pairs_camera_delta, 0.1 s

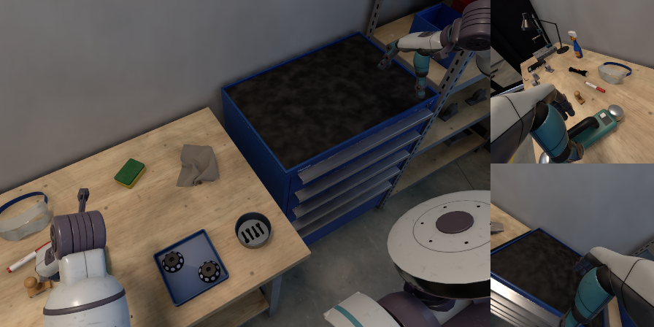R 441 -243 1011, 3 57 82, -49 -70 51, 119, tips 21 -13 152, 30 130 154, 6 130 155. L -401 243 876, 12 42 90, 95 -31 2, 61, tips 21 -17 153, 30 -98 154, 6 -99 154. Camera 1032, -3 -57 -82

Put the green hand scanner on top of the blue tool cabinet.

R: position x=+11 y=-1 z=+0 rotation rx=-0.1 ry=+0.2 rz=+0.0 | L: position x=-11 y=+10 z=+10 rotation rx=-0.5 ry=-2.5 rz=-4.3 grip=+1 thumb thumb_x=+0 thumb_y=+0 thumb_z=+0 index index_x=+0 index_y=+0 index_z=+0 middle middle_x=+0 middle_y=+0 middle_z=+0
